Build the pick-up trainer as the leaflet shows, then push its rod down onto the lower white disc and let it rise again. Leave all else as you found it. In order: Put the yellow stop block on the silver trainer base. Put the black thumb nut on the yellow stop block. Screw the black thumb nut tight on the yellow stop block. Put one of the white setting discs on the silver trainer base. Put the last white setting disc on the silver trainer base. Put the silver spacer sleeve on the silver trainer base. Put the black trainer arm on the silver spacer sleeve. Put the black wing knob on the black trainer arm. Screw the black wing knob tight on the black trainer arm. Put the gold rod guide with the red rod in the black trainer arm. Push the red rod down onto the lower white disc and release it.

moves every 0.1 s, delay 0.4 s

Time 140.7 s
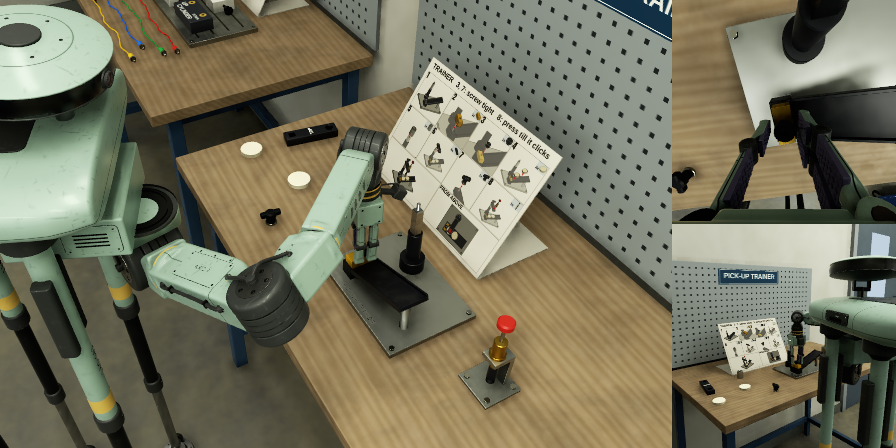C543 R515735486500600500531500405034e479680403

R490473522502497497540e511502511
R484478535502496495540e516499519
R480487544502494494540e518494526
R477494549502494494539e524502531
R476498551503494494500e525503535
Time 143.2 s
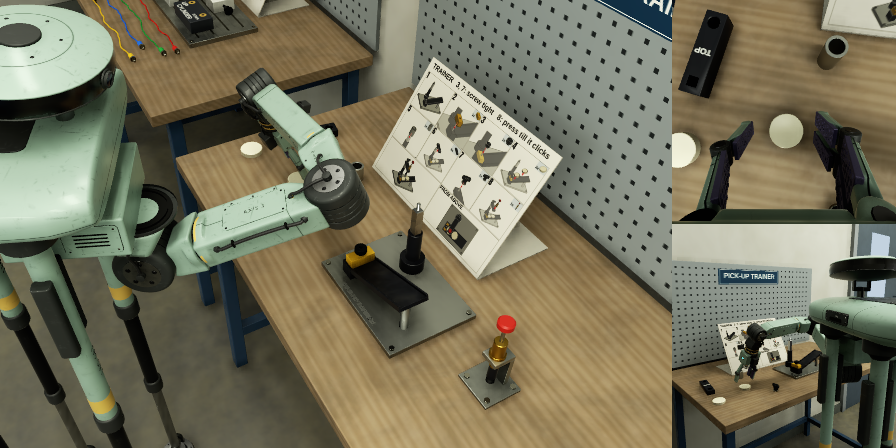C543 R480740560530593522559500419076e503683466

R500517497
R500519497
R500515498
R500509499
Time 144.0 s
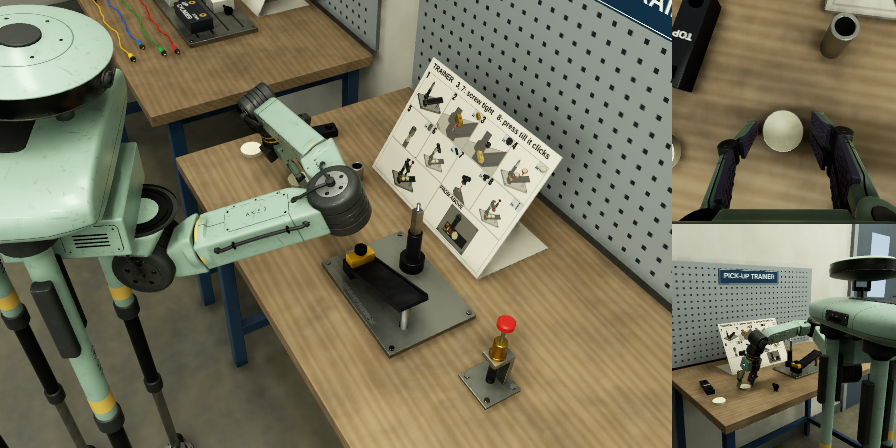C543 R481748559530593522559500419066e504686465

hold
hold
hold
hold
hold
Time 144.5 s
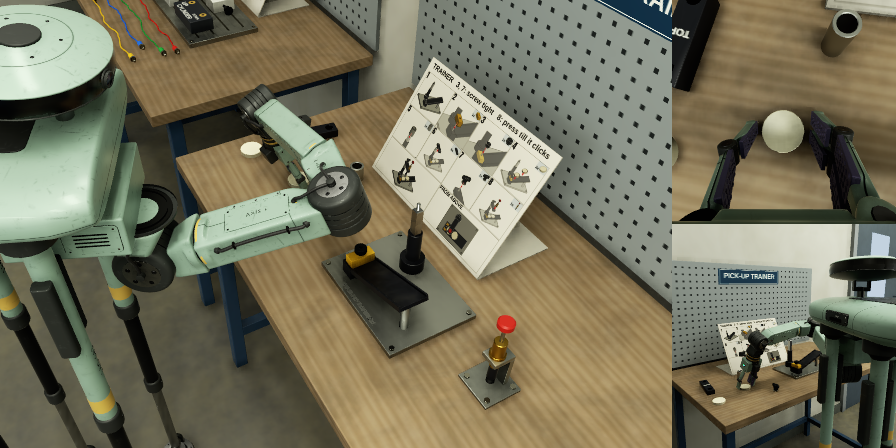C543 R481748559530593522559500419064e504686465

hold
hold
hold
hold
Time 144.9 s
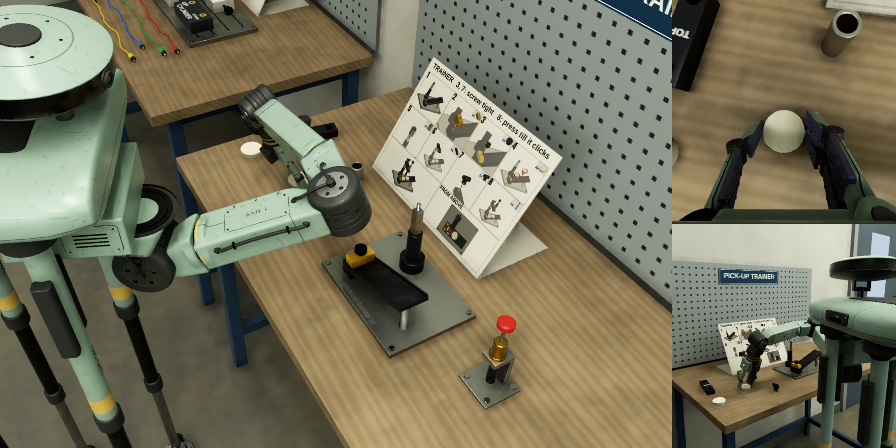C543 R481748559530593522559500419053e504686465

R501494498499500499500
R502486495
R507476486498501499500
R512471476497502498500e499497479
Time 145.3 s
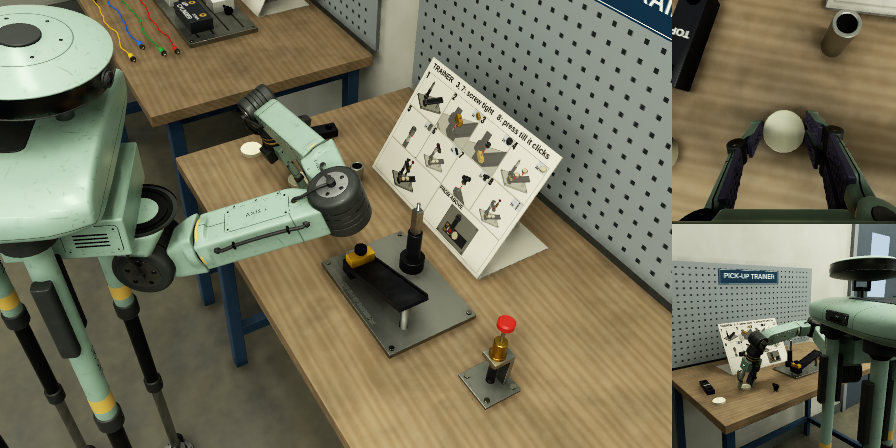C543 R481748559530593522559500420053e504686465

R517472465496502498500e502508470
R521477457495502497500e499505463
R524480452495502497500e494499456
R524482451495502497500
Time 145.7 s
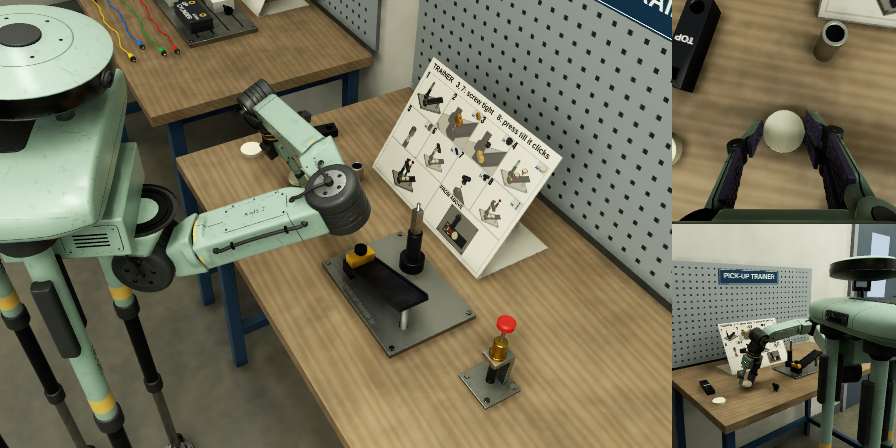C543 R483741555531593520559498419053e503683460

R524485451495503497500e485491453
R525486449494503497500e481490452
R524487450494502497500
R524489450495502497500
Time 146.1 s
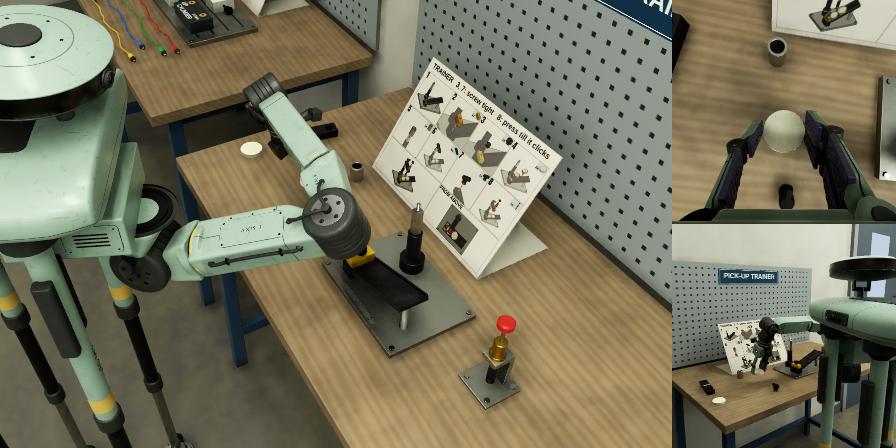C543 R491731537535592515556491418053e502684442

R526490449495503497500
R526492448495503497500
R525493449494502497500
R524495450495502496500e472504463
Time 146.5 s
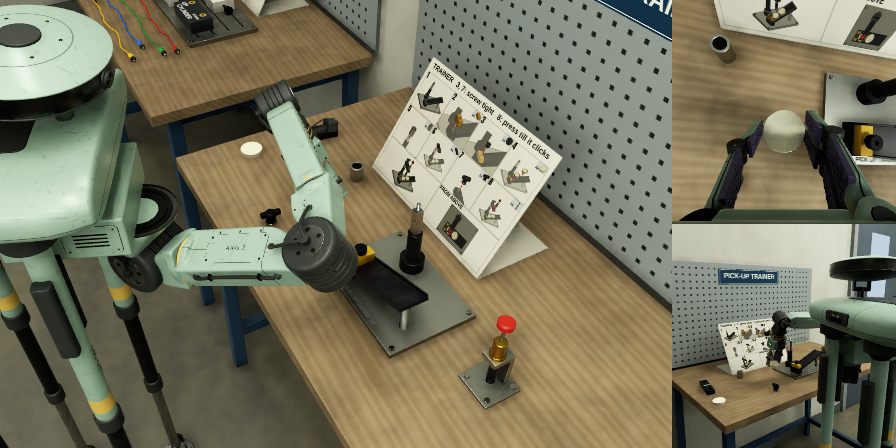C543 R501726517539592507553483417053e494683423

R525498449495503496500e470504464
R525502450495503497500
R522508456495502497500
R518513464496501497500
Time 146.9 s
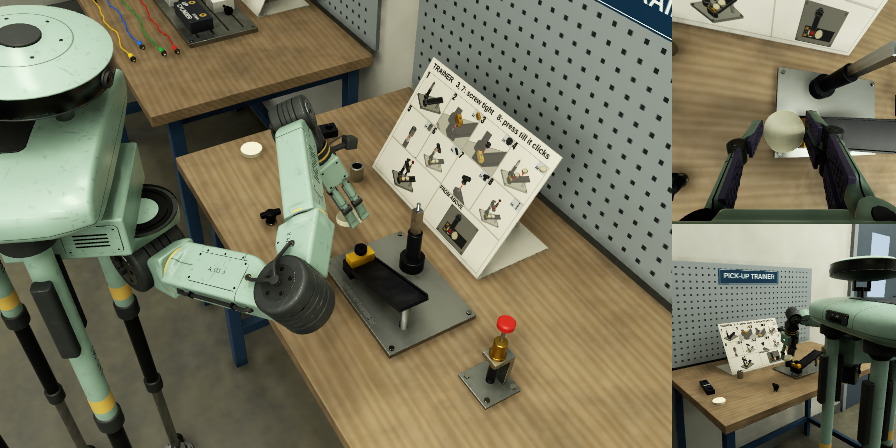C543 R511722496543590499550475417053e484686406

R511513478497501498500
R505510489
R502505497
R500502499
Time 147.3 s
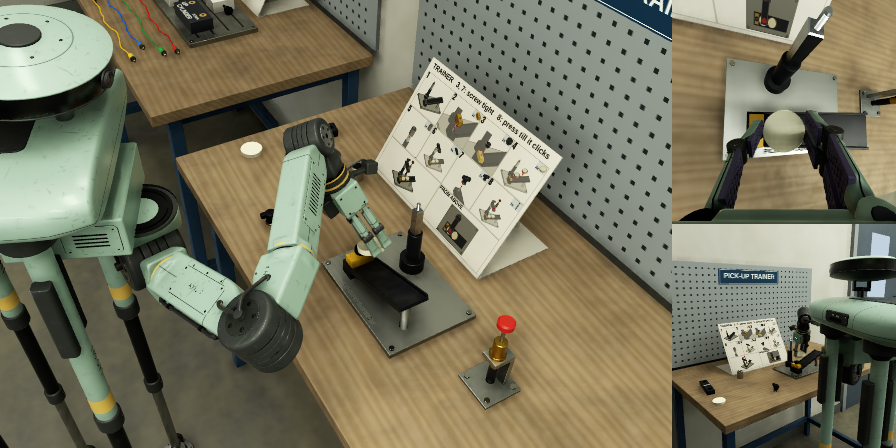C543 R521724477547588492546468417053e473690394

hold
hold
hold
R500502499
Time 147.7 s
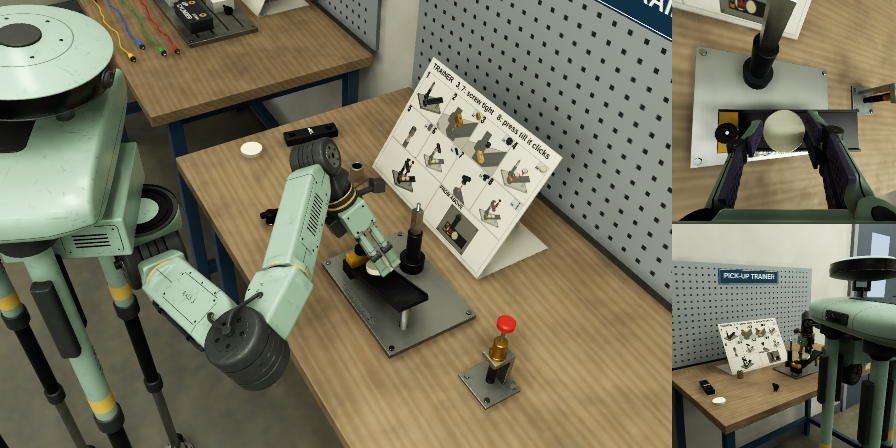C543 R523728472548587490545466418053e472691392

R501504499
R500506498
R500508497
R500508496
R501507497
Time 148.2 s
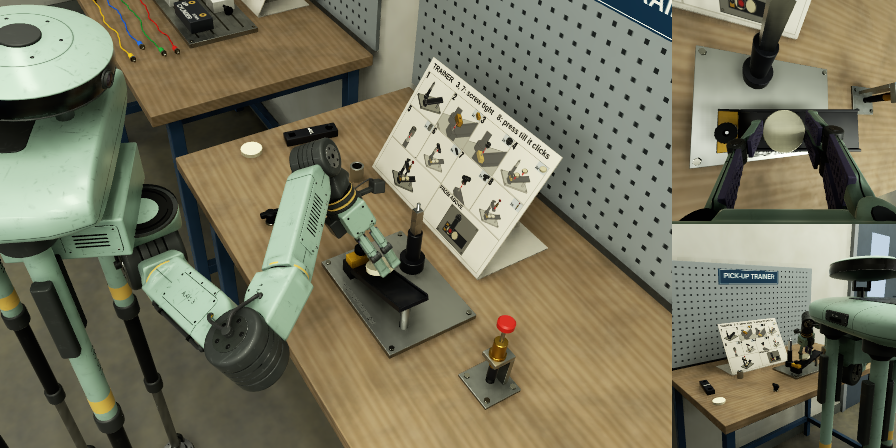C543 R523728472548587490545466418053e472692392

R501505498
R500504499
hold
hold
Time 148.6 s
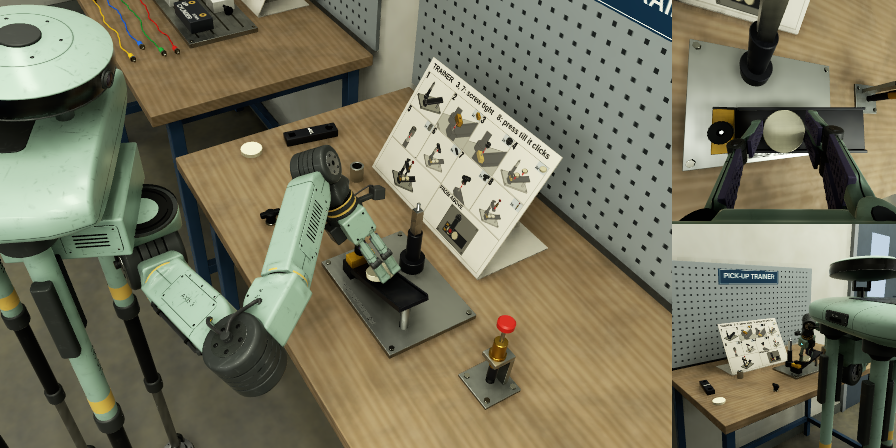C543 R523731471548587490545466418053e471694390

hold
R500501500500500500515
R500501500500500500509
hold
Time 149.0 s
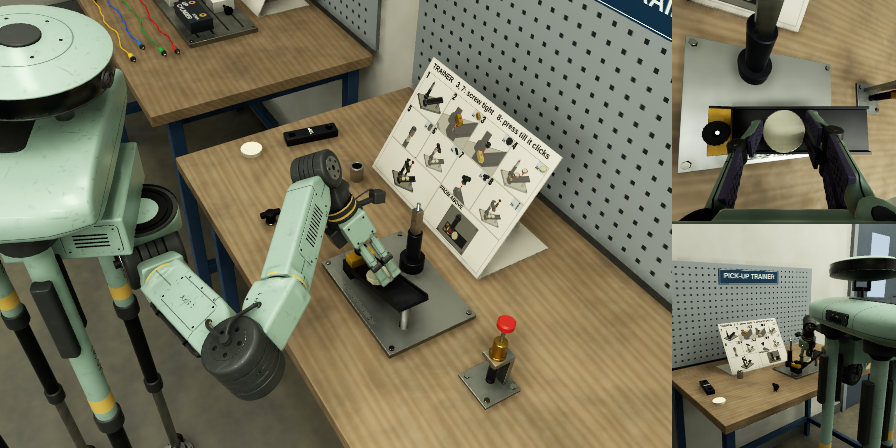C543 R523733470548587490545466418053e470694390

hold
hold
hold
R498493503
R495486509501499500500
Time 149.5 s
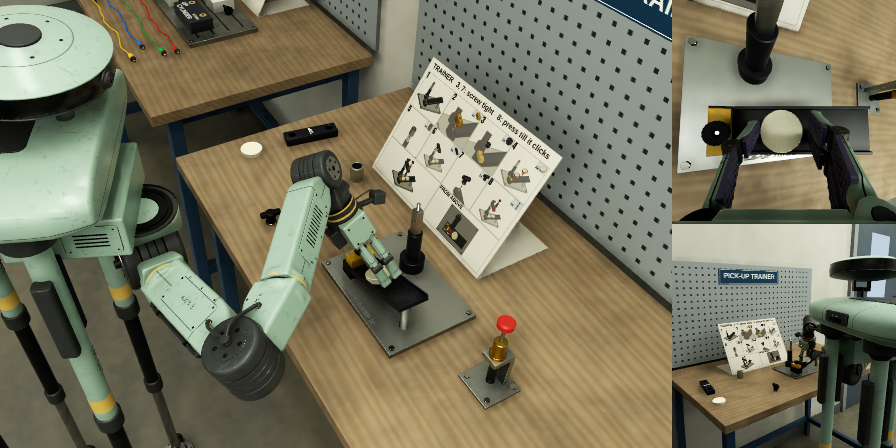C543 R523733470548587491545466418062e470694390

R488480520502498500500
R481479531503497501514
R475484541503496501500
R471490547504496501500e525485529
R469494549504495501500e527487534
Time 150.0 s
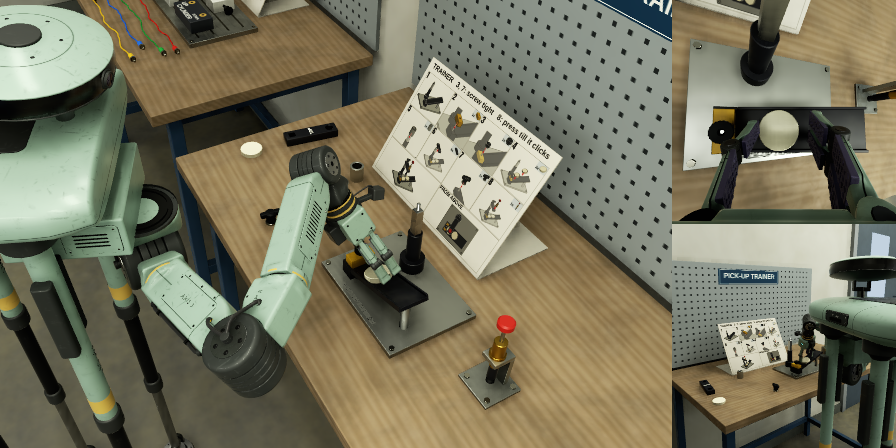C543 R522729473548587492546467418062e472692392

R469496550504495501500
R468499551505495502500
R469500550505495502500
R469501550505494502500
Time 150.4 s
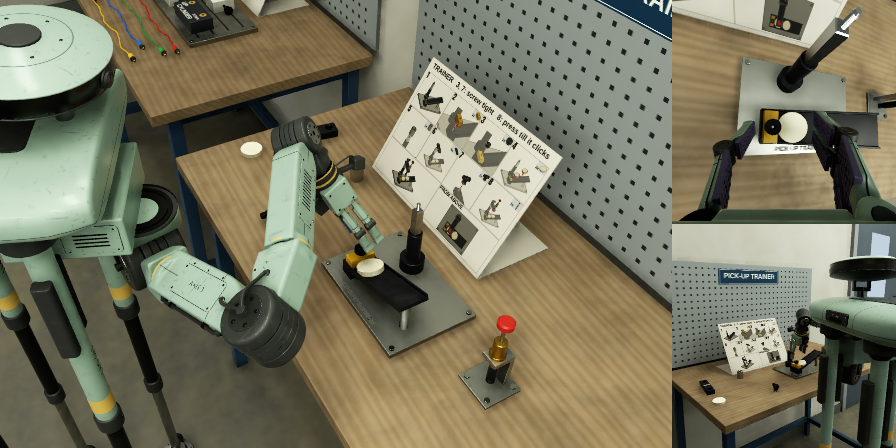C543 R511723490548588498551471419076e481685404

R468502551505494502500
R469502550505495501500e518490549
R468502550505495501500e523503556
R469504550505495502500e520506557
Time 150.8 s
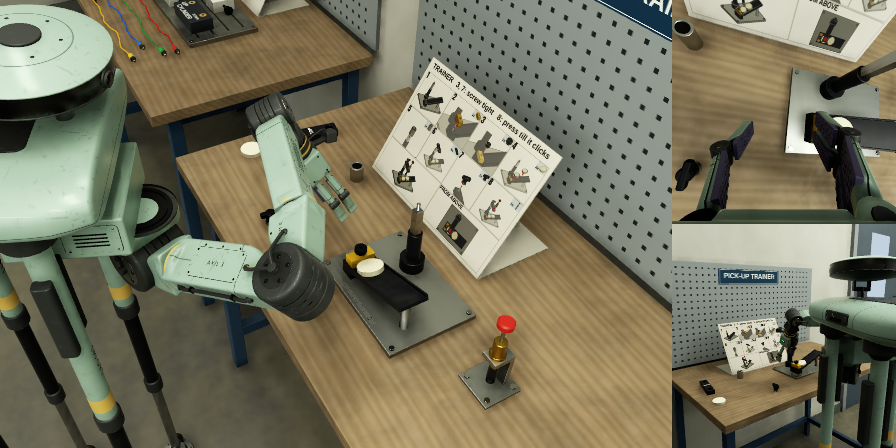C543 R498722511546589507557477421076e491678421

R469505550505495502500e513503557
R469505550504494502500e512509559
R468505550504494502500e508510559
R468506550505495502500e502506556
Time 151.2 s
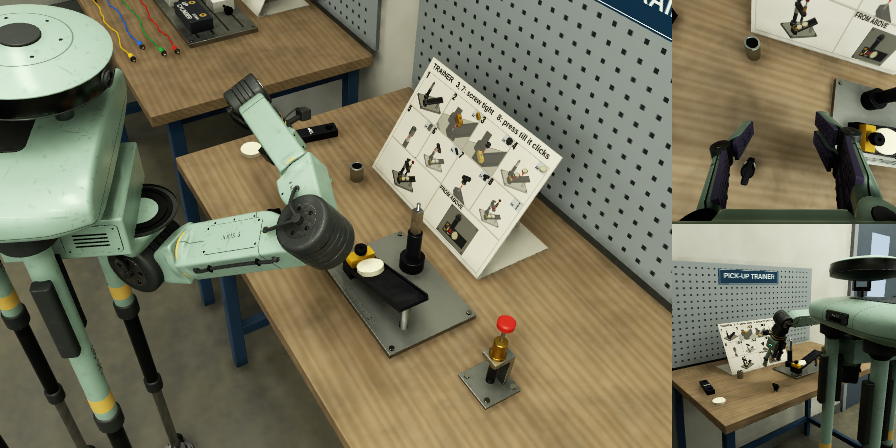C543 R485723531544589516563483424076e498676443

R468507550505495501500
R469508549505495502500
R470509549505495502500e494512550
R469511549505494502500e494523553
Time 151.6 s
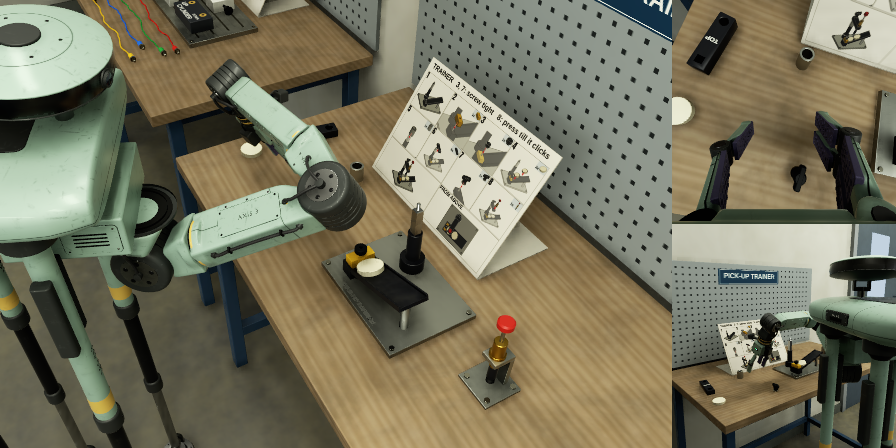C543 R472725552540589523569488428076e501678468

R470515547505494502500e491521548
R474519541505495502500e490515538
R480521532504496501500e492513528
R489518519
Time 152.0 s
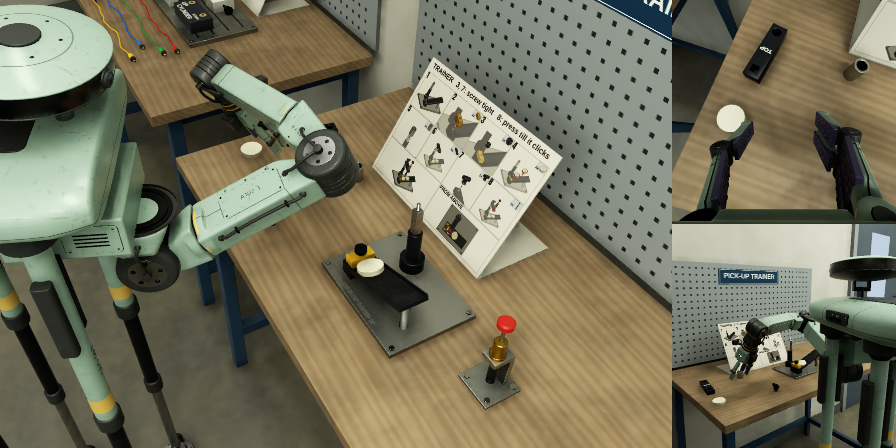C543 R459729572536588531573494432076e498682490

R495514510502498500500
R499507503
hold
hold
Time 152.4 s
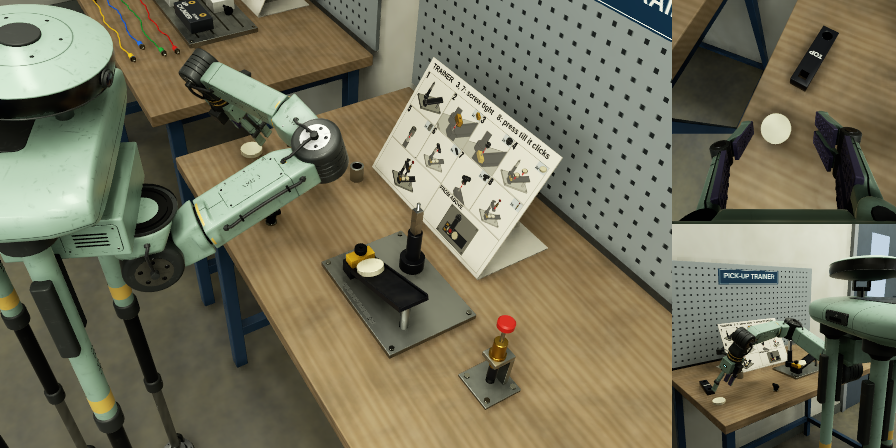C543 R449737587532587538578499437076e494687503

hold
hold
R501506499500500501497
R502511498500500501490
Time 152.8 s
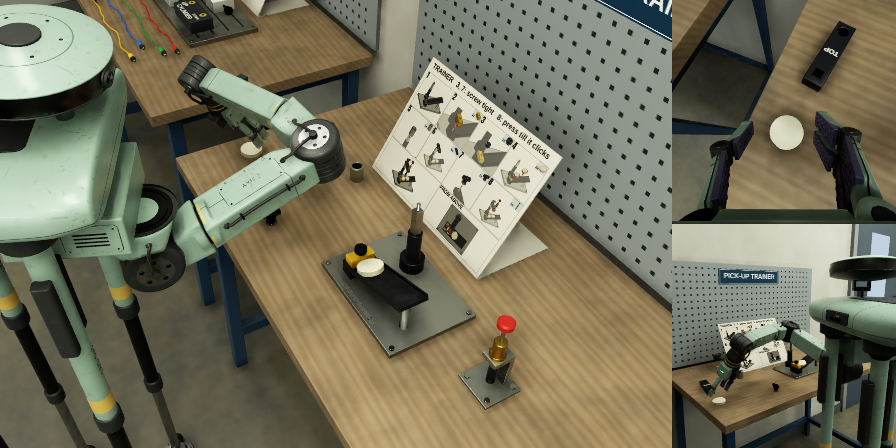C543 R448739589532586539578500438076e494688503

R502517498
R502519498
R501516499
R500510499
hold
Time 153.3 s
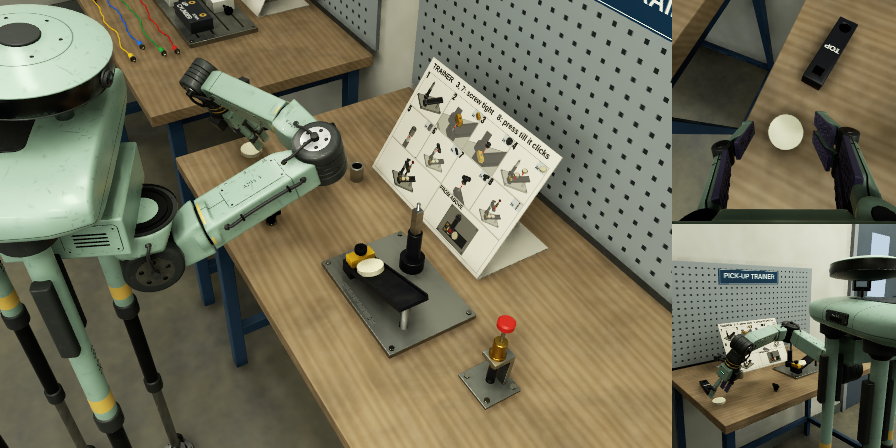C543 R449742588531587539578500438067e496690502

R500501500
hold
R500500500500501500478
R500500500
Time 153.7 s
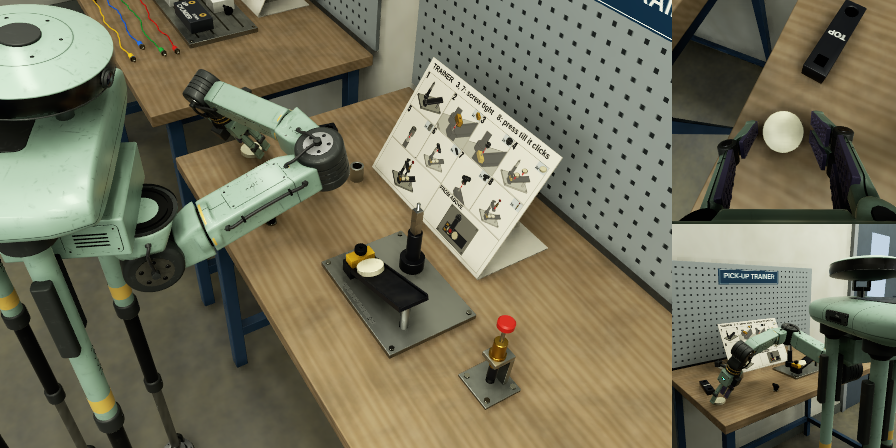C543 R449748588531587539578500438066e496693502

hold
hold
hold
hold
hold
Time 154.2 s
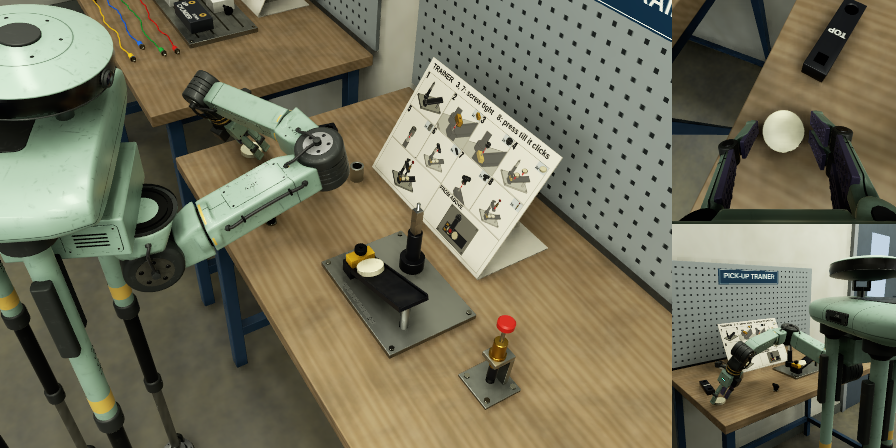C543 R449748588531587539578500437059e496693502

hold
hold
hold
R501494498
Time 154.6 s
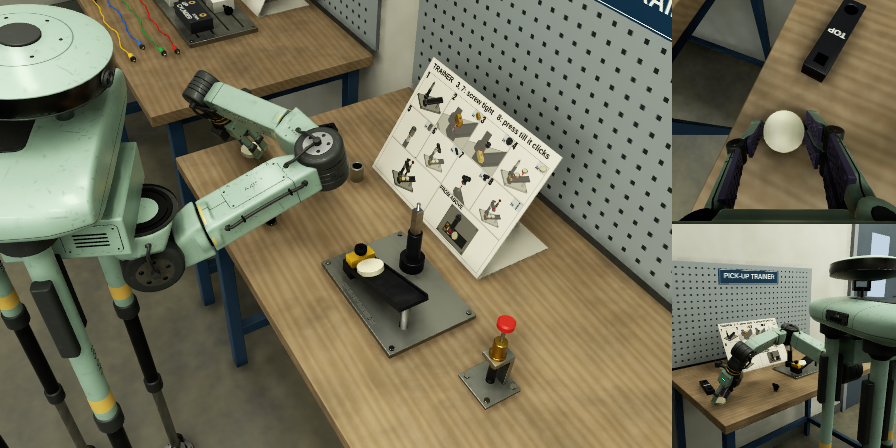C543 R449748588531587539578500437053e496693502

R504486494499500499500
R510478485499501499500
R516474475498503498500
R523475464498504498500
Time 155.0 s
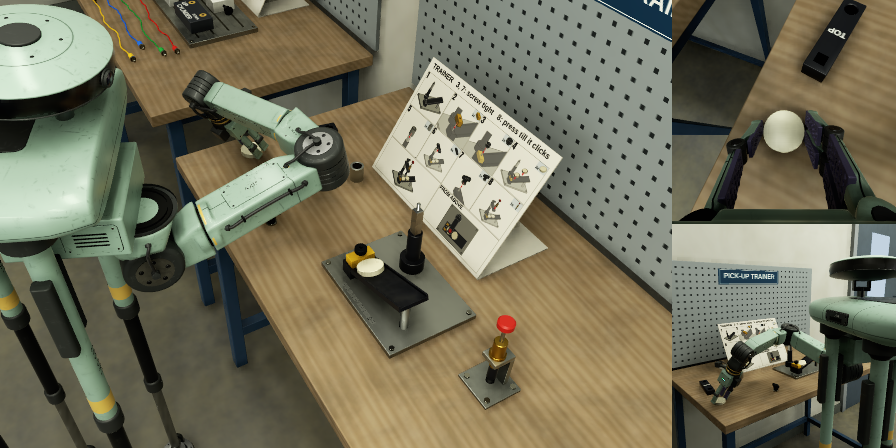C543 R449748588531587539578500437053e496692502

R526479458497504497500
R529483453497504497500
R530485452496505497500
R530487453496505498500
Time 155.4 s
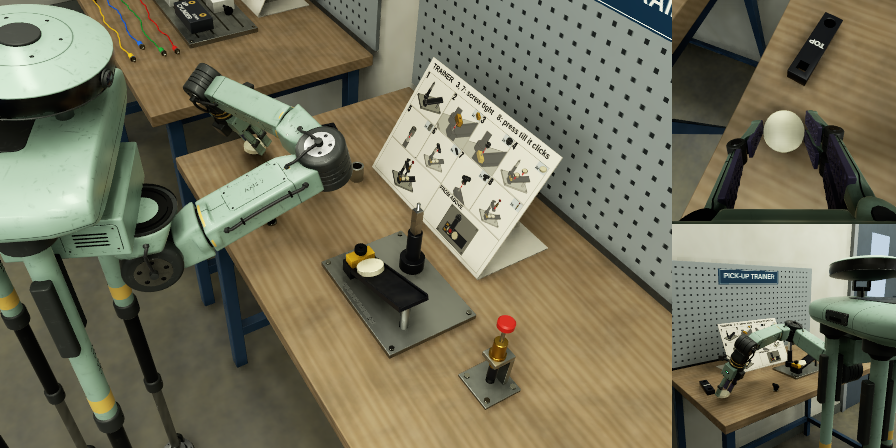C543 R454738580534587537576498435053e499687493

R530488452496505498500e506501450
R530489452497505497500e504504448
R530490452497504497500e500504447
R531490451496505497500e498505446
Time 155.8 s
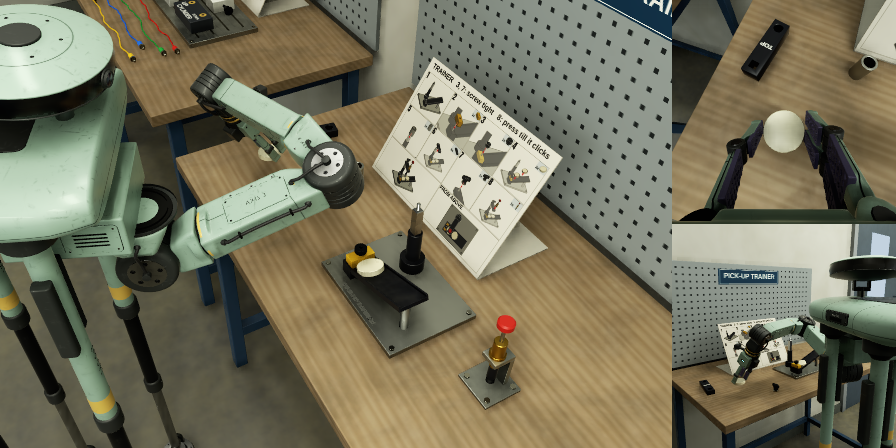C543 R466731561539586532572493431053e503683473

R531490451496505497500e494504444
R531491452496505497500e485494440
R531491451497505497500e479494438
R530492451497504498500
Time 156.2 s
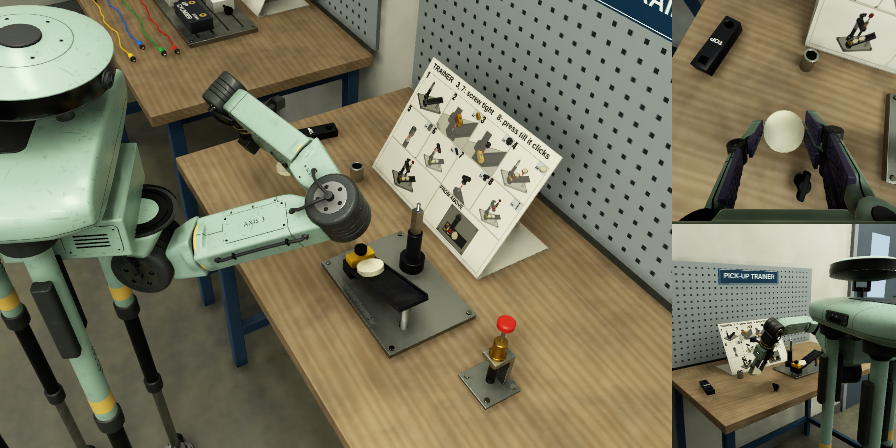C543 R478727542544586526568487427053e503685450

R531493451497504498500e474505443
R531493452496505498500e468497446
R530493451496505497500
R530494451497505497500
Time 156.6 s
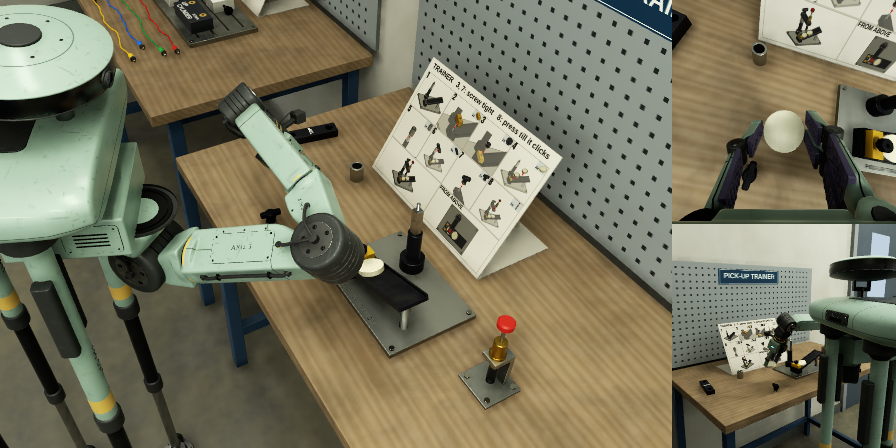C543 R490723522549585519562482424053e496686425

R530496451497505497500e466509458
R530496452497505497500e461501462
R530496451496504497500e463505466
R530499451496504498500
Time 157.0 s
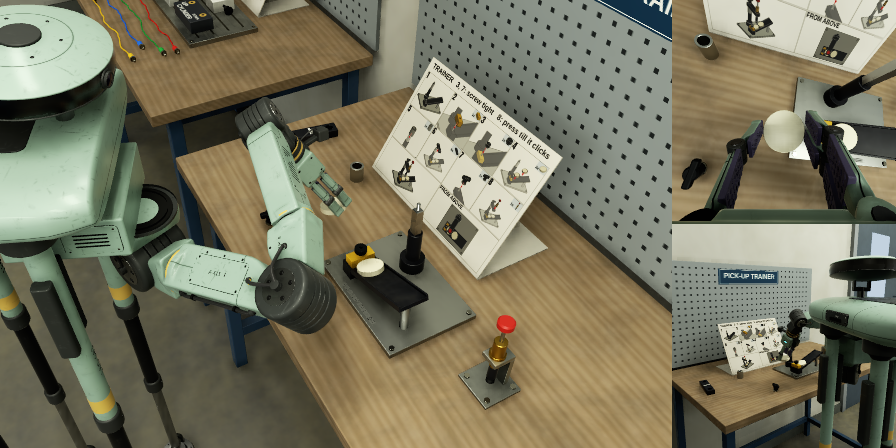C543 R503720501552585512557476421053e484689404

R530503452497505498500
R526508457497505498500
R520512466497503498500
R514513477498502498500
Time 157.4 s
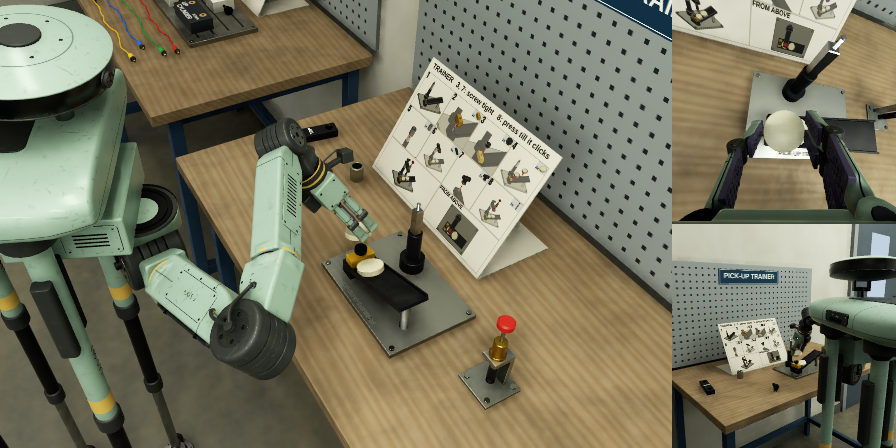C543 R515719481555583505551471419053e469692390

R507510489
R502505496
hold
hold
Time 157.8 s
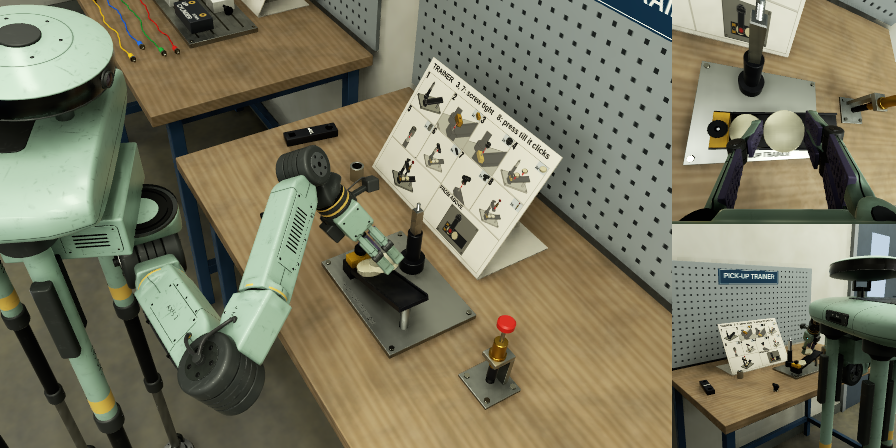C543 R526722465557582499546467418053e461698383

hold
hold
R500501500
R501504499
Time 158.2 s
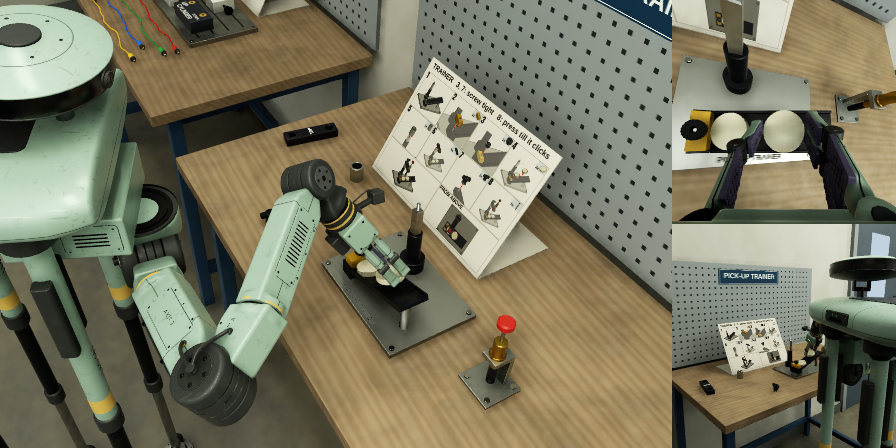C543 R527724463558581499546466418053e460699382

R502507498
R502508498
R501508498
R501507498
R501505499
R500503499
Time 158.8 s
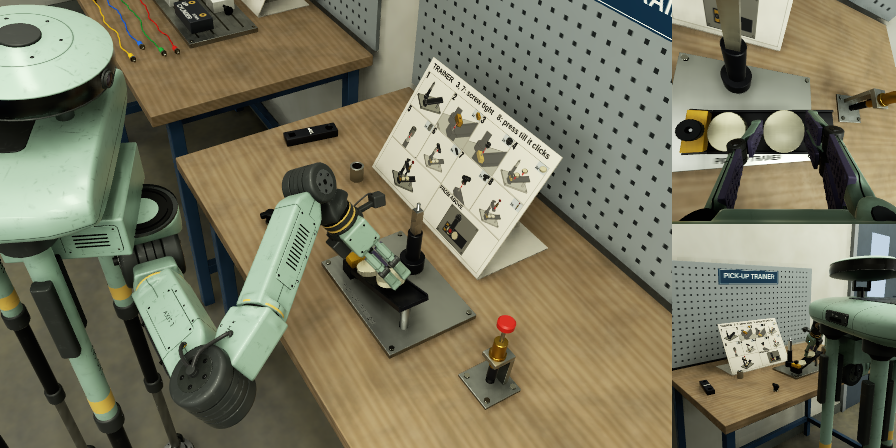C543 R527727462558582499546467418053e460701382

hold
hold
hold
R501501500500500500514
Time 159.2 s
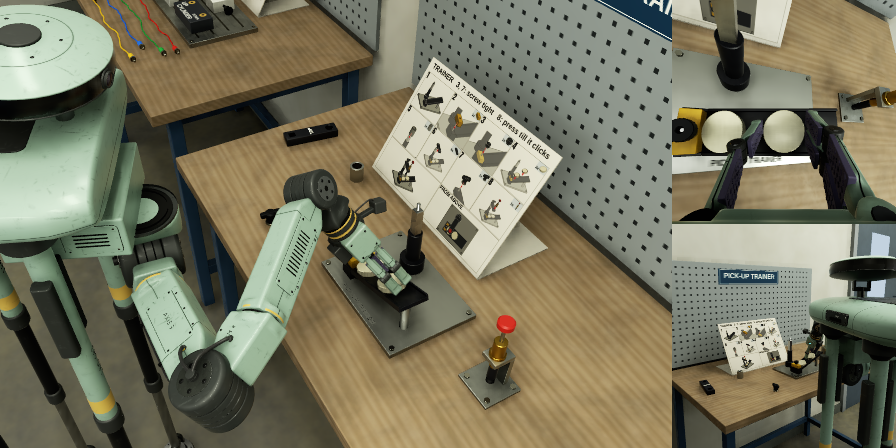C543 R528729462558581499546466418053e459702382

R501501500500500500509
hold
hold
hold
hold
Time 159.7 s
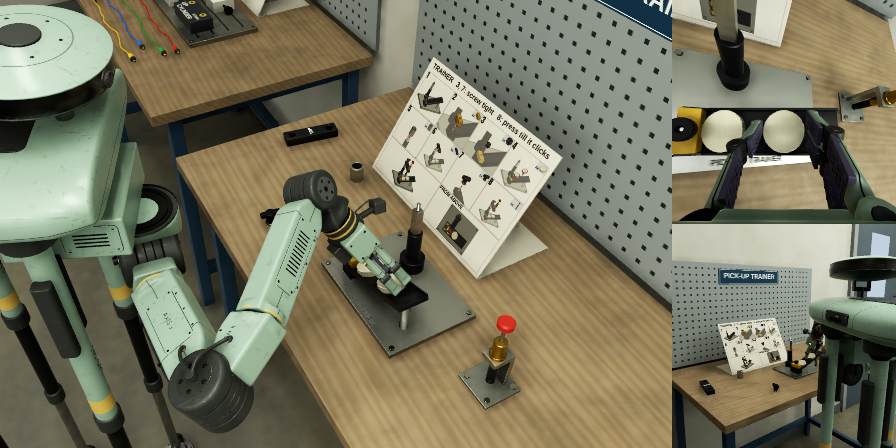C543 R528729462558581499546466418059e459702382

R498493504
R497486509501500500500
R495480521502499501500
R493478533503499501500
R492481546505498501500
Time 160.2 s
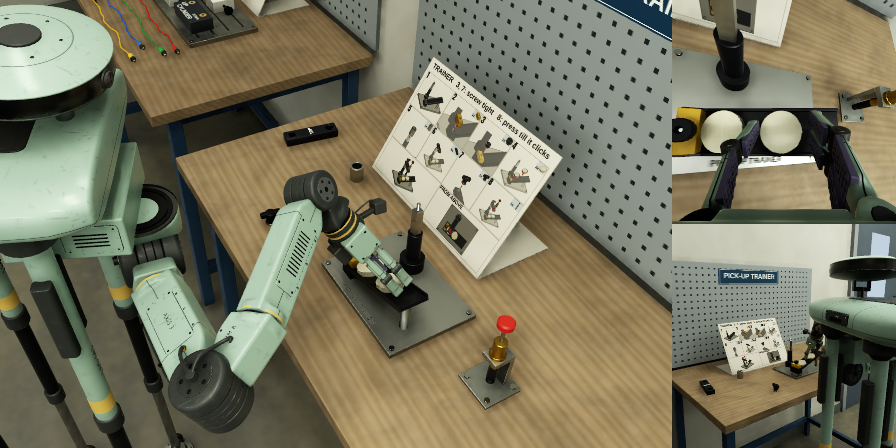C543 R527728462558581499546466418062e460702382

R492487554506498500500
R492494557506497500500e536487532
R492497557506497501494e536490536
R493499557507497501500
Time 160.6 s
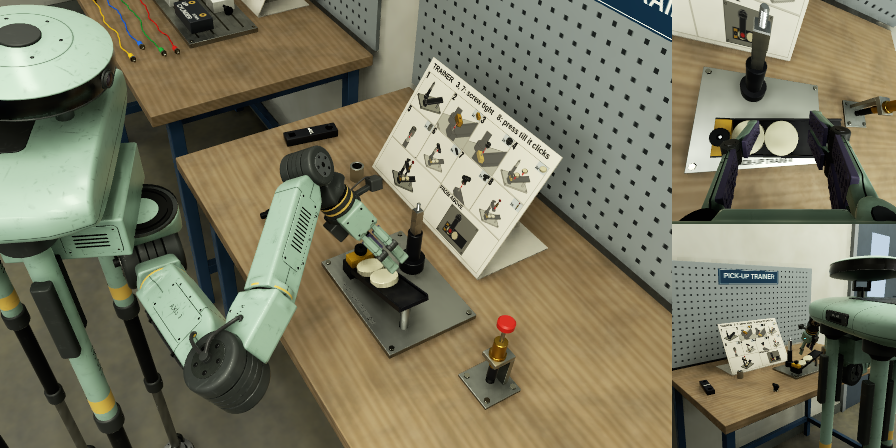C543 R525720475557582503547471417062e468694389

R493501559507497501500
R493502558507497500500
R493503557507497500500
R492504558507497500500
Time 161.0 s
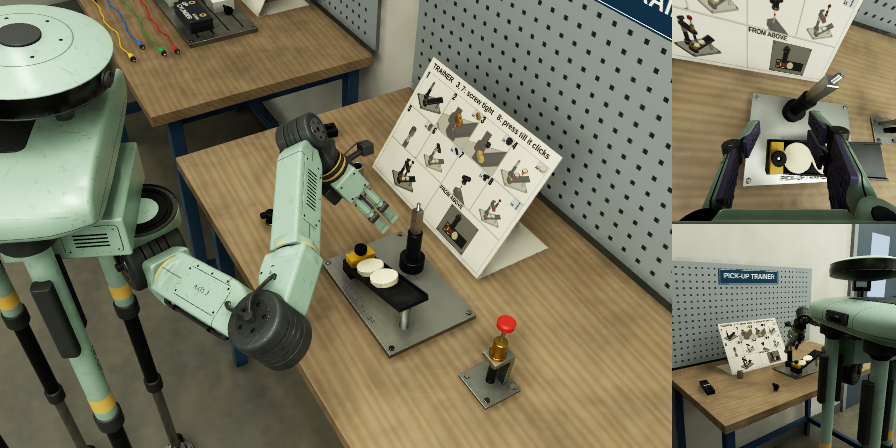C543 R521718499556582512550478416056e483689403

R493506559507497501500
R493508558506497501500
R494509556506497500500
R493512556507497500500e517508543
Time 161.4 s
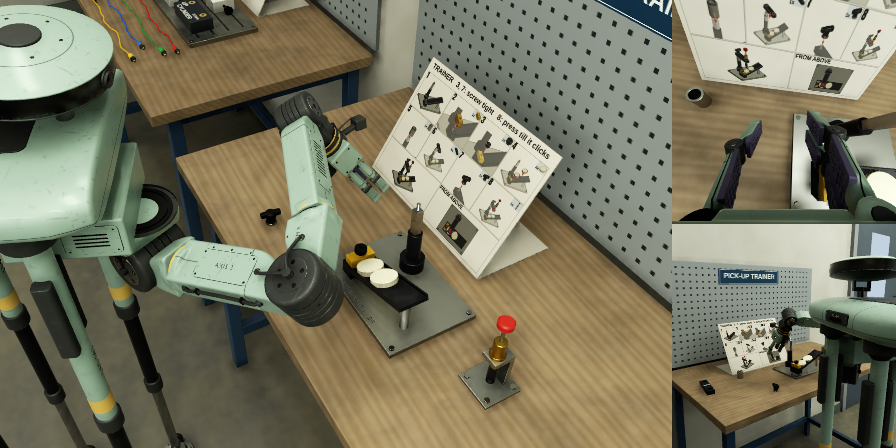C543 R518719523555581522553486417056e494685421

R494515554507497500500
R495520545506497500500
R496523536505498500500
R498520521504498500500
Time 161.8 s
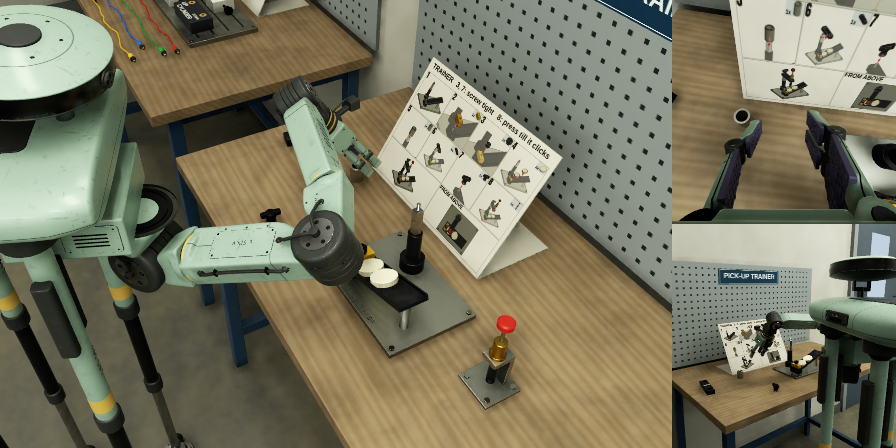C543 R515723547553579531557494418056e501685440

R499515510
R500508502
hold
hold
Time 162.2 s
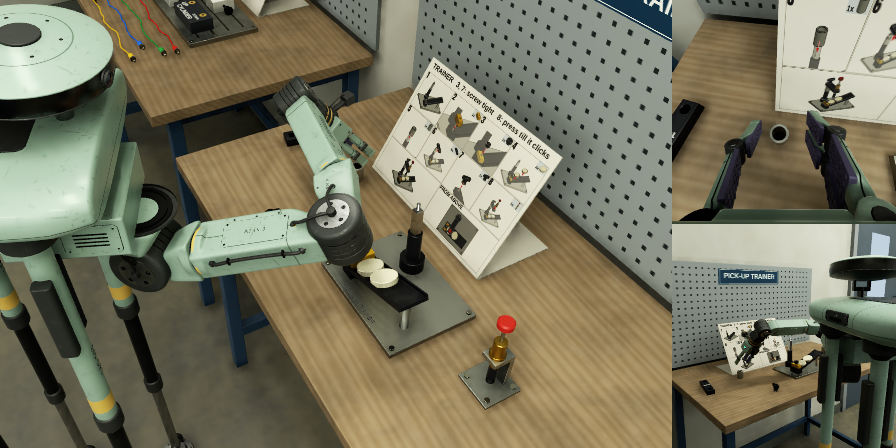C543 R514731562552577537559499419056e505690452

hold
hold
R500505499500500500496
R500511499
R500518498
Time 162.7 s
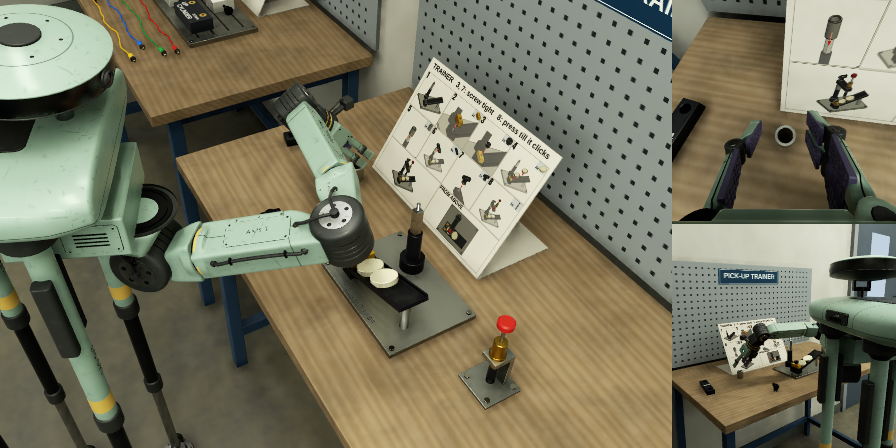C543 R514733563552577538560500420056e505691452

R500521498500500500492
R500522499
R500519500
R500513500
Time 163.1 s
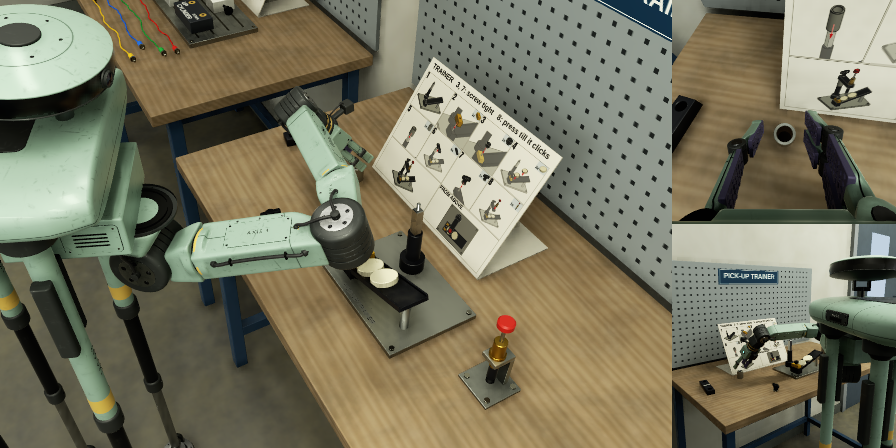C543 R514737562552577538559500420052e506693452

R500508500
R500503500
hold
hold
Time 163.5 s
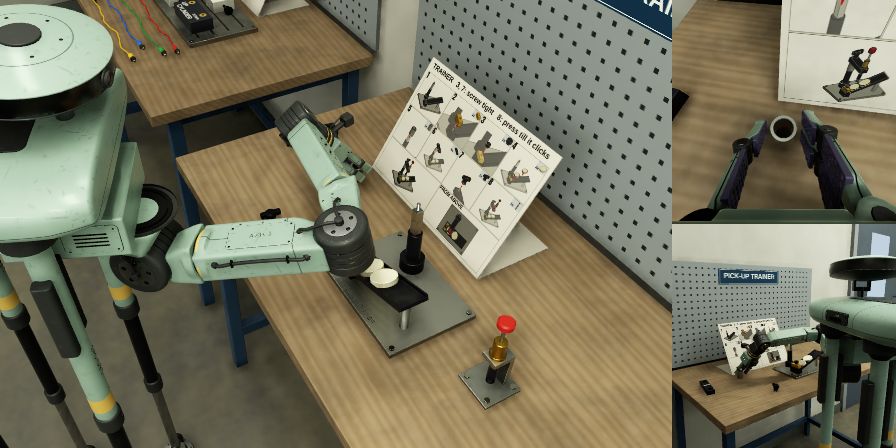C543 R514745562552577538559500420044e507697451

R500499500500500500478
hold
R500500500
hold
hold
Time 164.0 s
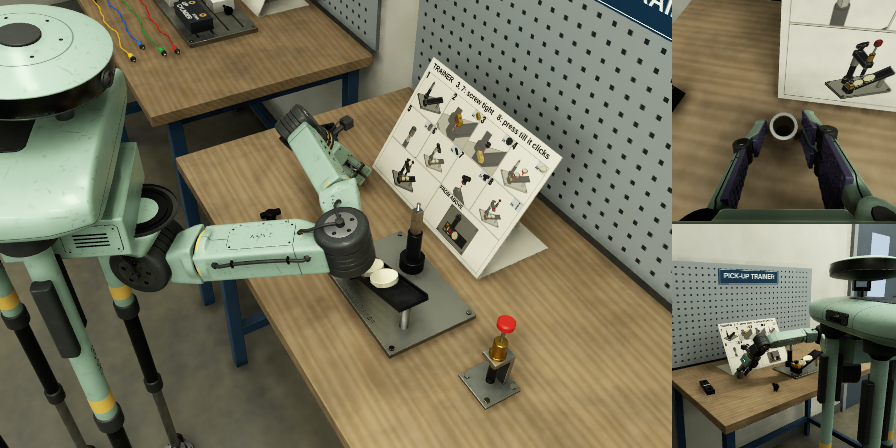C543 R514746562552577538560500420043e507697451

hold
hold
hold
hold
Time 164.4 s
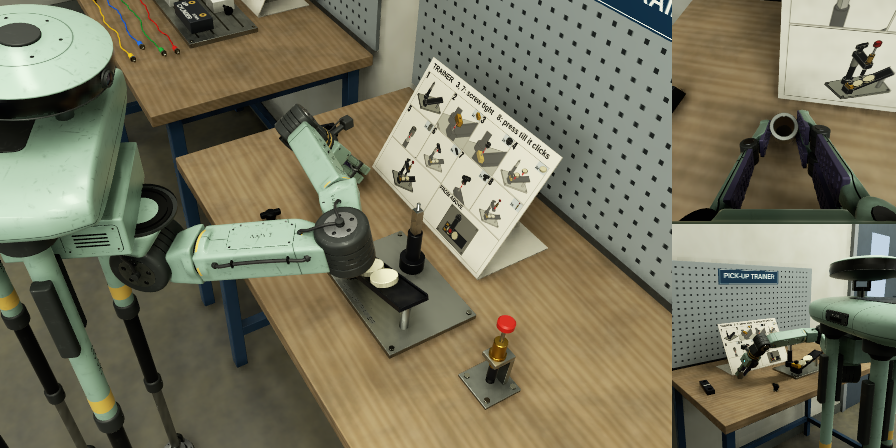C543 R514746562552577538560500420032e507697451

hold
R501494498
R502486496500501500500
R504473490500502500500
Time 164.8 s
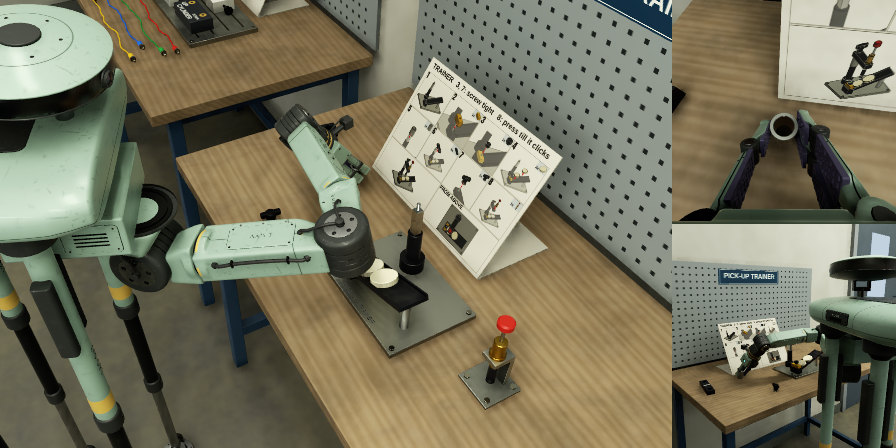C543 R514746562552577538560500420031e507697451

R506466482500503500500
R510463473500503500500
R513462466500504500500
R514464462500505500500
